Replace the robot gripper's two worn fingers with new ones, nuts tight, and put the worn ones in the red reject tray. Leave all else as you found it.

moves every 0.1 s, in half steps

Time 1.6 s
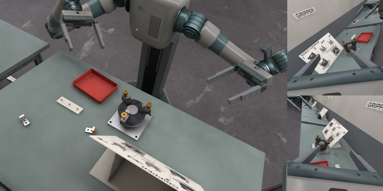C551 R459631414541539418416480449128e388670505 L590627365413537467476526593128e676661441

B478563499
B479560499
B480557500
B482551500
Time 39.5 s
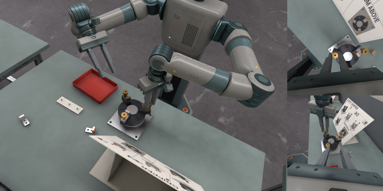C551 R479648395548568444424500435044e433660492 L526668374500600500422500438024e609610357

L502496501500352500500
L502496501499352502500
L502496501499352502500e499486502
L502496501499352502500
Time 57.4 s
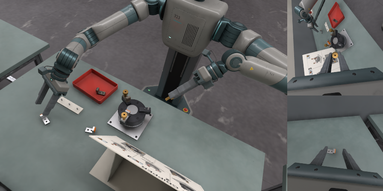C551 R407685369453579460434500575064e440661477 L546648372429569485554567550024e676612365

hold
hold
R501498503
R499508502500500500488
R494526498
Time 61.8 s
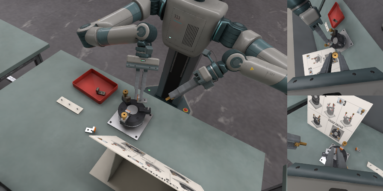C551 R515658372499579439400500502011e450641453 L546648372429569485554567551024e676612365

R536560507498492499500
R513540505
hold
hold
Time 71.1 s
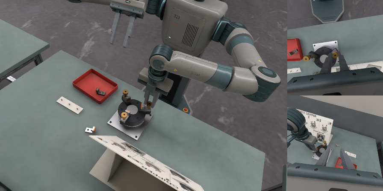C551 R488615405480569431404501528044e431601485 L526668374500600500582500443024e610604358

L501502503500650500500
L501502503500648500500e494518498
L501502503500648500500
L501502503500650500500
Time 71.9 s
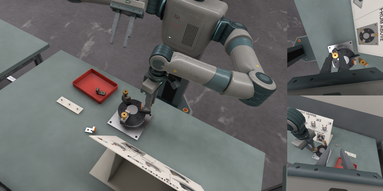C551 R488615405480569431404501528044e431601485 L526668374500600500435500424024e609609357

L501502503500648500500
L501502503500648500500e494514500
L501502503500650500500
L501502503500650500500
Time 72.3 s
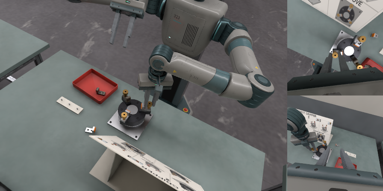C551 R488615405480569431404501528044e431601485 L526668374500600500400500497024e609611357

L501502503500650500500
L501500503500650500500e494516500
L501500503500650500500
L501498503500642500500
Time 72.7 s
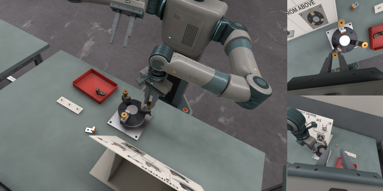C551 R488615405480569431404501528044e431601485 L526668374500600500431500572024e608613357

L501498503500602500500
L503498503500556500500e500500500
L503498503500522500500
hold
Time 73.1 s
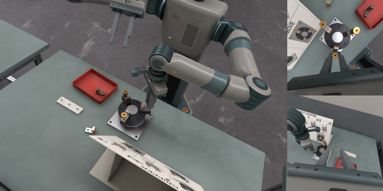C551 R487615405480569431404501528044e431601485 L526668374500600500469500595024e608614357

hold
hold
L501498503500500500510
L501498503500500500509
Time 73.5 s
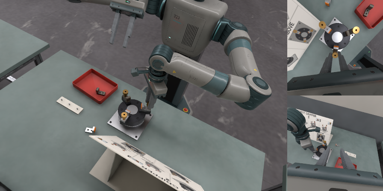C551 R487615405480569431404501528044e431601485 L526668374500600500470500595032e608614357

hold
hold
L502500501500476500500
L502500501500434500500
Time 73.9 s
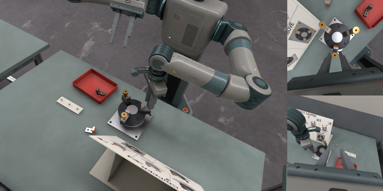C551 R488615405480569431404501528044e431601485 L526668374500600500467500595033e608614357

L504498501500396500500
L504498501500374500500
L502498501500366500500e502488501
L502498501500364500500
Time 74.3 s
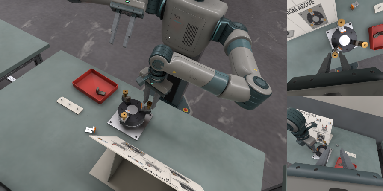C551 R488615405480569431404501528044e431601485 L526668374500600500418500557033e609613357

L502498501500364500500
L502498501498364499500
L502498501498362499500
L502498501500362500500e499486502
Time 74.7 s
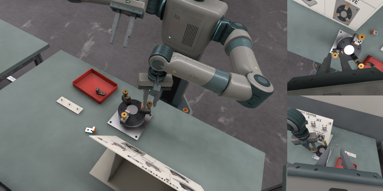C551 R488615405480569431404501528044e431601485 L526668374500600500401500484033e609611357

L502498501500362500500
L502498501500364500500
L503498503500364500500
L501498503500362500500
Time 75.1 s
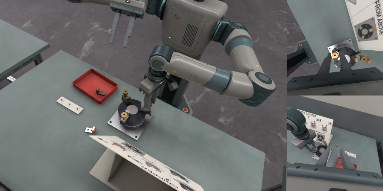C551 R488615405480569431404501528044e431601485 L526668374500600500441500419033e609609357

L502500501500362500500e499488502
L502498501500362500500
L502498501500364500500
L504498501500364500500
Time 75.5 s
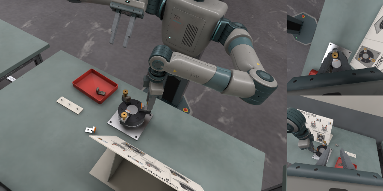C551 R487615405480569431404501528044e431601485 L526668374500600500514500401033e609607358

L503498503500362500500e497484503
L501498503500362500500
L501498503500362500500
L502498501500364500500
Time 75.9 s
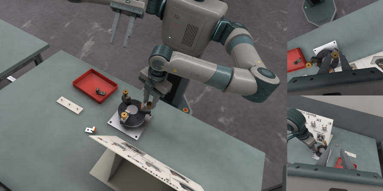C551 R488615405480569431404501528044e431601485 L526668374500600500580500439033e610604358

L502498501499364502500e497486503
L502498501500362500500
L504498501500362500500
L502498501500362500500e496480505
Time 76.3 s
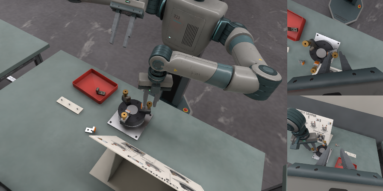C551 R488615405480569431404501528044e431601485 L526668374500600500599500512033e610601358

L501498503500386500500
L502498501500428500500
L501498503499466502500
L502498501
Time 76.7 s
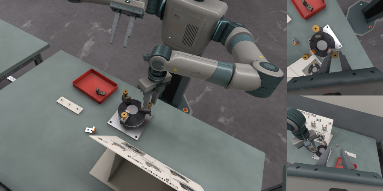C551 R487615405480569431404501528044e431601485 L526668374500600500581500558033e610599359

L502498501500496500467
L502498501500500500500
hold
hold
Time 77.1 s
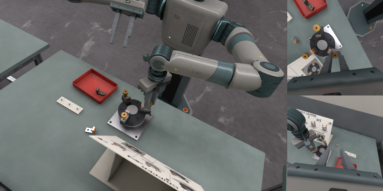C551 R488615405480569431404501528044e431601485 L526668374500600500580500560024e610599359

L502498501500524500500
L502498501500570500500
L502498501500610500500
L502498501500634500500e497520497
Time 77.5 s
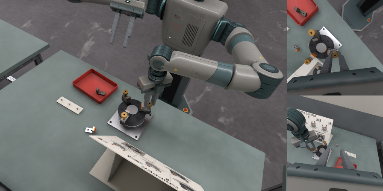C551 R488615405480569431404501528044e431601485 L526668374500600500594500533024e610601359

L502498501500644500500
L502498501500646500500
L502498501500648500500e497520497
L502498501500648500500
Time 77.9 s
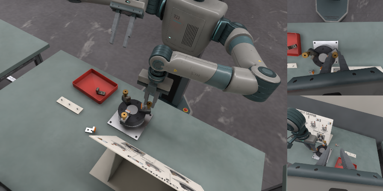C551 R487615405480569431404501528044e431601485 L526668374500600500589500454024e610604358

L502498501500648500500
L502498501500648500500e494518498
L502498501500648500500
L502498501500648500500
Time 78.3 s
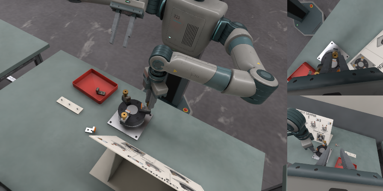C551 R488615405480569431404501528044e431601485 L526668374500600500526500403024e610606358

L502498501500648500500e496516499
L502498501500648500500
L502498501500648500500
L502498501500648500500e496516499
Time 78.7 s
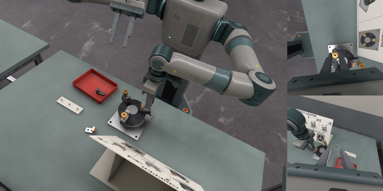C551 R487615405480569431404501528044e431601485 L526668374500600500446500416024e609609357

L502498501500648500500
L502498501500648500500
L502498501500648500500e498512499
L502498501500648500500
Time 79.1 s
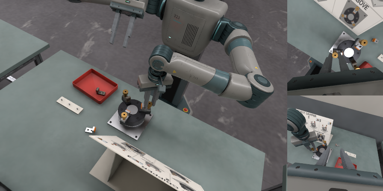C551 R488615405480569431404501528044e431601485 L526668374500600500401500484024e609611357

L502498501500648500500
L502500501500648500500
L502500501500648500500e498510499
L502500501500648500500
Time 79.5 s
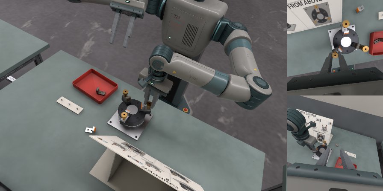C551 R488615405480569431404501528044e431601485 L526668374500600500422500562024e609613357

L502500501500622500500
L502500501500578500500
L502498501500538500500
hold
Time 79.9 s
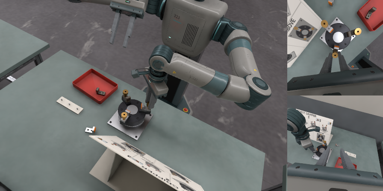C551 R488615405480569431404501528044e431601485 L526668374500600500465500594024e609614357

hold
hold
L502498501500500500510
L502498501500500500509
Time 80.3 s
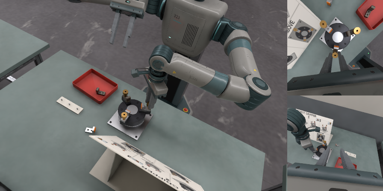C551 R488615405480569431404501528044e431601485 L526668374500600500467500594029e609614357

hold
hold
L501498503500492500500
L501498503500456500500
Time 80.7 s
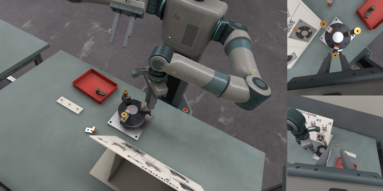C551 R488615405480569431404501528044e431601485 L526668374500600500464500593033e609614357

L501498503500414500500
L502498501500382500500e497492501
L502498501500368500500
L504498501500362500500
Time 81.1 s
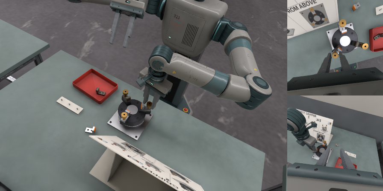C551 R487615405480569431404501528044e431601485 L526668374500600500416500554033e609613357

L504498501500362500500e502490501
L504498501498360499500
L502498501498360499500
L501498503500360500500e499486502
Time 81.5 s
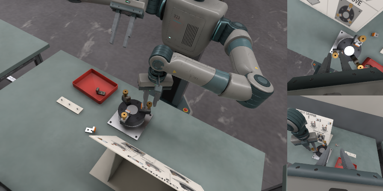C551 R488615405480569431404501528044e431601485 L526668374500600500402500478033e609611357

L501498503500362500500
L502498501500362500500
L502498501500360500500
L501498503500360500500
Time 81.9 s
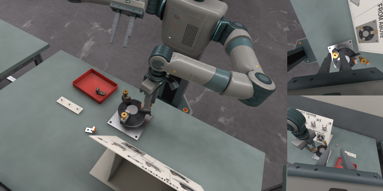C551 R488615405480569431404501528044e431601485 L526668374500600500446500416033e609609357

L501498503500360500500e499486502
L502498501500362500500
L502498501500362500500
L502498501500360500500
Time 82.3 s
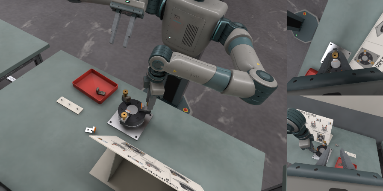C551 R488615405480569431404501528044e431601485 L526668374500600500521500402033e609607358

L502498501500360500500e499488502
L502498501500360500500
L503498503500362500500
L503498503500362500500e499482504
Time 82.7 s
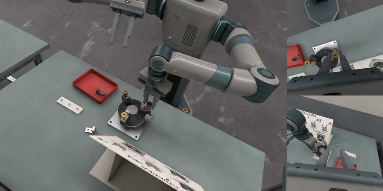C551 R488615405480569431404501528044e431601485 L526668374500600500584500446033e610605358

L503498503500360500500
L502498501499360502500
L502498501500360500500
L502498501500360500500e499482504
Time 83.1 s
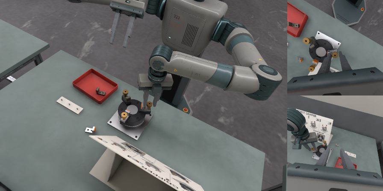C551 R488615405480569431404501528044e431601485 L526668374500600500598500522033e610602358

L502498501500368500500
L502498501500404500500
hold
hold
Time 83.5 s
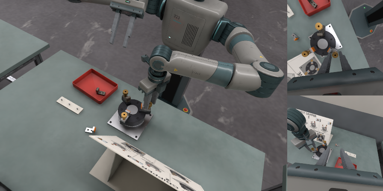C551 R488615405480569431404501528044e431601485 L526668374500600500574500567033e610599359

L501498503500494500467
hold
hold
hold
L502498501499508502500
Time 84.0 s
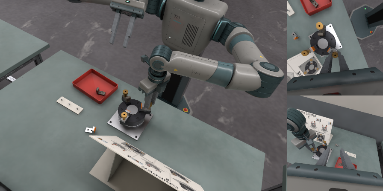C551 R488615405480569431404501528044e431601485 L526668374500600500573499568024e610599359

L502498501499546502500
L502498501500592500500
L502498501500626500500e497518497
L501498503500640500500
